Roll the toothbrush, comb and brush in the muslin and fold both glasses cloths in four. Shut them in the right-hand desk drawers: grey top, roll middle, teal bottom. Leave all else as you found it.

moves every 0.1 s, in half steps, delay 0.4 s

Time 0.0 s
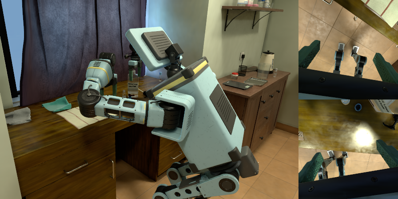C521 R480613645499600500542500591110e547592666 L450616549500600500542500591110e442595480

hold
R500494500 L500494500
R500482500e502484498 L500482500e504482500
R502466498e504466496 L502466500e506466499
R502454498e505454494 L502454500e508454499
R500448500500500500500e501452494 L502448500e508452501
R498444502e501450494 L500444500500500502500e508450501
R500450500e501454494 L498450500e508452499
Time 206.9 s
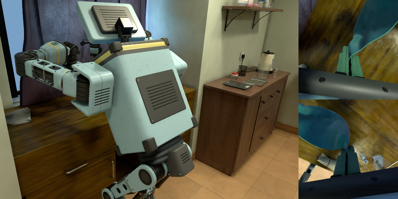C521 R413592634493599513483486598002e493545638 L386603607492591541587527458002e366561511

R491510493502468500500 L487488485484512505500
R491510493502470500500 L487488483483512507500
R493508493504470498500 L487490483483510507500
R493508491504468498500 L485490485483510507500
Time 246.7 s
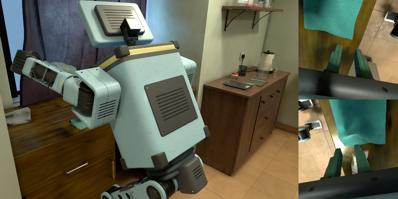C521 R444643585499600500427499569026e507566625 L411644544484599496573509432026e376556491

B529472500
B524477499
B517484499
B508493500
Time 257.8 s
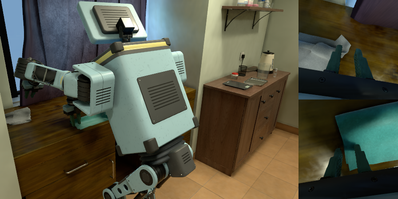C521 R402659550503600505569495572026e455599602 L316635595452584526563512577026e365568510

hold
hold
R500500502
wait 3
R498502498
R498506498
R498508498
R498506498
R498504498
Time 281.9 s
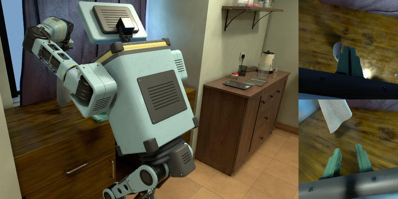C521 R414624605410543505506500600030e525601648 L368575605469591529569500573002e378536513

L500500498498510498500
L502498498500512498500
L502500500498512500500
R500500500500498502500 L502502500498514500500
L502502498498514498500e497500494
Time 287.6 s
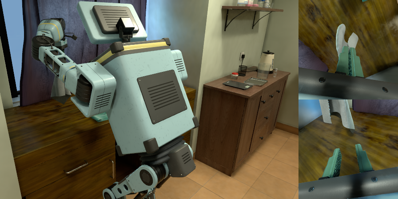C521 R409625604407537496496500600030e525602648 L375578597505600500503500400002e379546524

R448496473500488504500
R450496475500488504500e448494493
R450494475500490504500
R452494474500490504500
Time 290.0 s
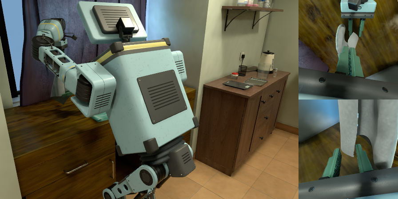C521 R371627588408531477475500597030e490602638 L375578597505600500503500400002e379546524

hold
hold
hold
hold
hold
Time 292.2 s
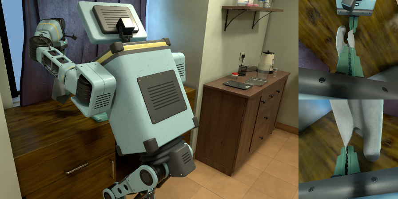C521 R378626592415551486484501599002e488584641 L376578595506600502499502400002e377546520

R529492517504504472500 L503504490502506500500
R532488523504500472500 L501506486502506500500
R534484525502498472500 L499508484502506498500
R534482525502498472500 L499510484502506498500
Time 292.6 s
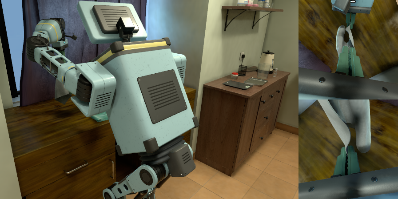C521 R384624595427568494492500600002e487572641 L376578593507600503495504400002e375546518

R532480525502498472500 L499508484502506498500
R534482525502498474500 L499508484502506500500
R534482525502498474500e506470497 L499508484502506500500
R536482523502498474500 L499508486504506498500
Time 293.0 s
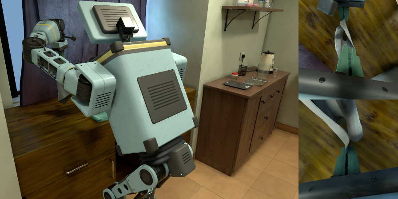C521 R391621600443582495490499600002e489563641 L377580590507600505490505401002e372548514

R532476519504490476500 L503512486504506498500e490502481
R529472517506482480500 L507518489502506498500
R527472516506480482500 L509520491502506500500
R524472518503480484500 L507520491502506500500
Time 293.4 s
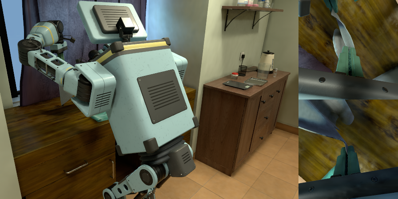C521 R398617605460591495488500599002e490558640 L376582587508599507486508401002e369550510

R524470518503480484500 L507520491502506498500
R524472518505480484500 L507520491502506498500
R527472516505478484500 L507520491502506498500
R527472516505478484500 L507520493502504500500
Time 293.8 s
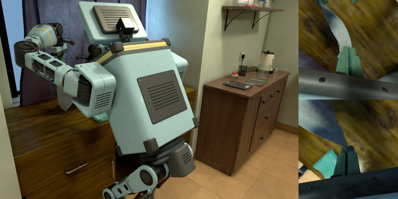C521 R404612608471596494476499597002e491555640 L378585585509599508482509402002e367551506

R525474514505478486500 L510518495504504500500
R521476512505476490500 L514516497504506498500
R519478510505474492500e502484496 L514514497502506498500
R519478510507474493500 L516514499502506498500
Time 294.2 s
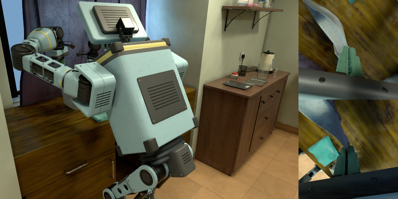C521 R409606612483598494461499592002e492552639 L379589582510599509478511403002e365554503

R519476508507474493500 L516514499502506500500
R519478508507474491500 L514514499502506500500
R519478510505474490500 L514514499502506498500
R517480508505476492500 L514514499502506498500
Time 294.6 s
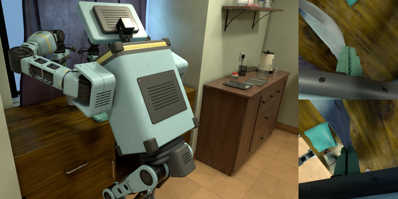C521 R414600615491600495445499584002e493549639 L382593582511599511475513404002e364556502

R512486505504486496500
L504502500
hold
R500502500
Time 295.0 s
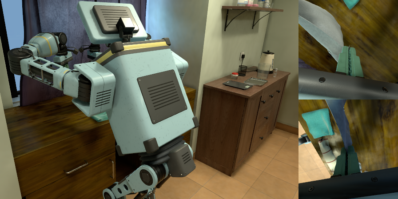C521 R418596617498600499430500572002e493547638 L385596582512599512470515406002e364558502

hold
hold
hold
hold
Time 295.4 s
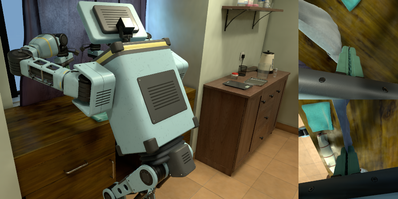C521 R419594617499600500427499569002e493547638 L386597582512598512470515406002e364558502

hold
hold
hold
hold
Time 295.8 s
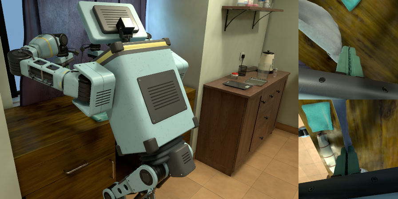C521 R419594617499600500428499569002e493547638 L386597582512598512470515406002e364558502

hold
hold
L500500500502486500500
R502500502 L500500502502474498500
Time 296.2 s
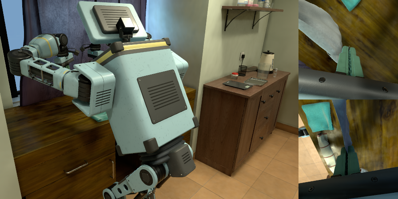C521 R419595617499600500428499569002e493547638 L386597582512598512470515406002e364558502

R504500502 L502500502500468496500e501490494
R504500504 L502500500500466496500
R504500504 L502500500500466496500
L502500500500468498500
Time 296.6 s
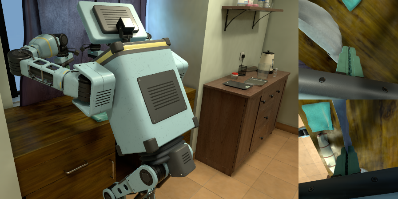C521 R419595617499600500428499569002e493547638 L386597582512598514476516404002e364558501

R504500502 L502500502500468498500
R504500504 L500500502500466498500
R504500504 L500500502500466496500
R504500504 L500500500500466496500
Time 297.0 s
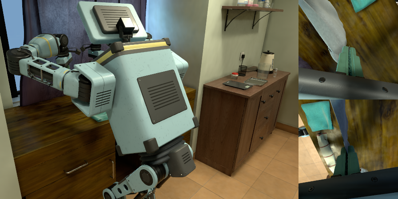C521 R420595618499600500428499569002e494547639 L387597582510598517503517401002e364557499

R506500505 L500502500500466498500e501492494
R506500505 L500502500500466498500
R505500507 L500502500498466498500
R505500507 L500502500498466498500
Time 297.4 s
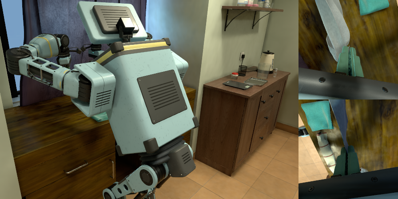C521 R420595618499600500427499569002e495547639 L388597583509598520528517405002e363556499

R505502507 L498502500498466498500
R505502507500500498500 L498502500500466498500e502488496
L498500498500466498500
R507500507 L496500498498464498500
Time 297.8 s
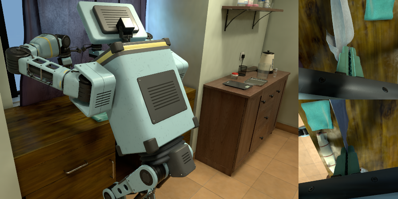C521 R421595618499600500427499569002e495547639 L389597584506597522550516415002e364555498

L496502498498464498500
L496502498498464500500
R507500507 L496500496498464500500
R509500507 L496500496498466498500
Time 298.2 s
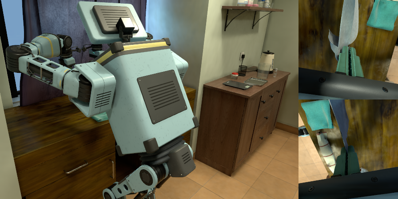C521 R421595619499600499427500569002e496547640 L389597584504597524567515428002e364553498

R509500509 L494502497498466498500e504488500
L494502497498464500500
R509500509 L494502497498462500500
R509500509 L494502497498464498500
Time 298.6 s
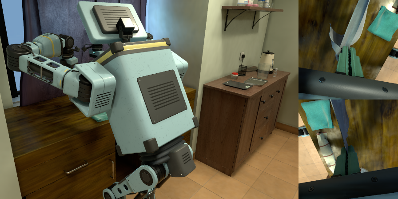C521 R422595619499600499427500569002e496548640 L390597584500597525583514446002e365552499

R509500509 L494502495498464498500
R509500511 L492502495498464500500
R509500511 L492502495496464500500e508482505
R511502513 L492504495496462500500e507486507
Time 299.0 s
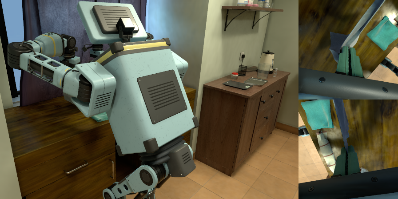C521 R422595619498600499427499568002e497548640 L391597585497597525594511468002e366550500

Re508494501 L492502495496462500500e507486507
R511500513 L491504493496462500500
R511498513 L489502493496462500500
L489504493496462500500
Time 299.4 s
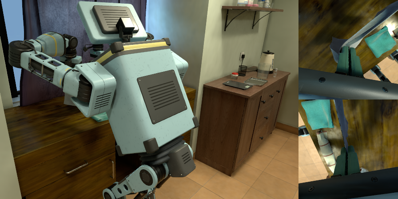C521 R423595619498600499427499568002e497548640 L392597586494597524599508491002e367548501

R513502515 L489504493496462500500
L489504491496462502500
R513500515 L489504491496460502500
R515500515 L487504491496460502500
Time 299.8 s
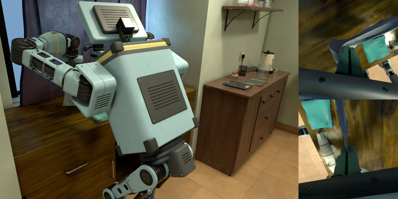C521 R423595620498600499427499568002e498547640 L392597587491597522598505519002e368546503

L487504491496460500500
R515500515 L485504491494460499500e509486507
R515500517 L485506491494460501500
L485506491494464501500
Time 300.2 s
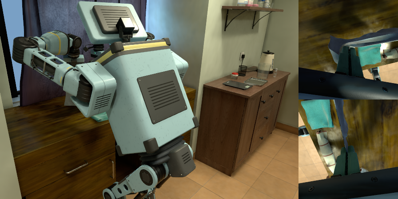C521 R423595620498600498427499568002e498547641 L393597587489597520592502539002e369545505

L483504488494474503500
R513500517
hold
hold
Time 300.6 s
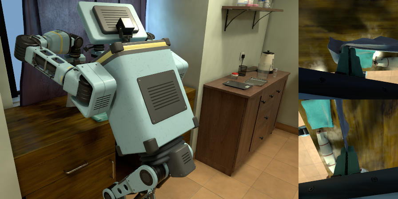C521 R424595620497600498427499568002e499548641 L394597588488598518580499560002e371543507

hold
hold
hold
hold
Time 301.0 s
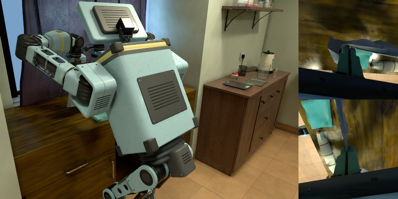C521 R424595620497600498427499568002e499548641 L394597588487598517576499565002e371543507

hold
hold
hold
hold
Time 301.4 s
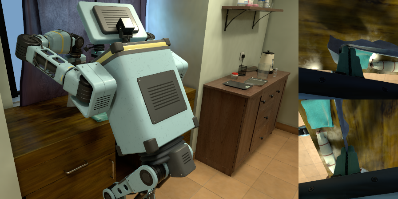C521 R424595620497600498427499568002e499548641 L394597588487598517576499565002e371543507

hold
hold
R509500511 L485504493
R504500504 L490504497
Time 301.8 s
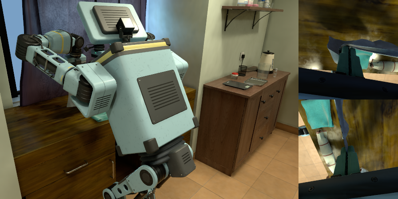C521 R424595620497600498427499568002e499548641 L394597588487598517576499565002e371543507

R502500502 L494504501
R498500500 L498504504
R500500500 L498502502
hold
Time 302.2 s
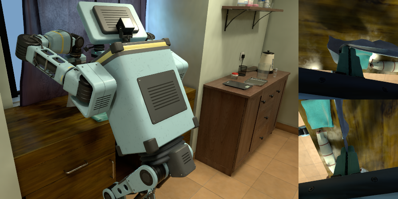C521 R423595620498600499427499568002e498548641 L394597588487598516576500565002e372543508

hold
hold
hold
hold
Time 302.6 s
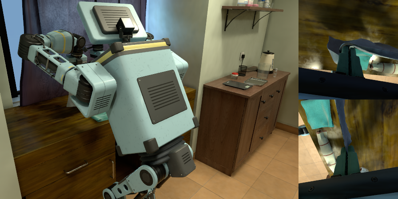C521 R423596619499600500427500569002e497547640 L395597589485598514575502566002e372543510

hold
hold
hold
hold
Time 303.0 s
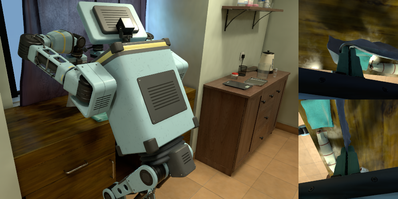C521 R423595619499600500427500569002e497547640 L395597589485598514575502566002e372543510

hold
hold
hold
R506510499 L502512496
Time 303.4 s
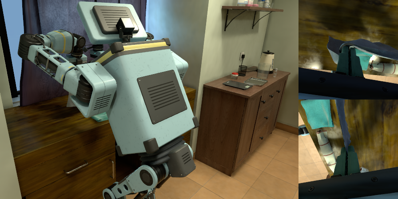C521 R423595619499600500427500569002e497547640 L395597589485598514575502566002e372543510

R511520493 L507524493
R513526491 L509530491
R511526493 L511528491
R507524495e502502502 L509526493
R502522498 L504524496
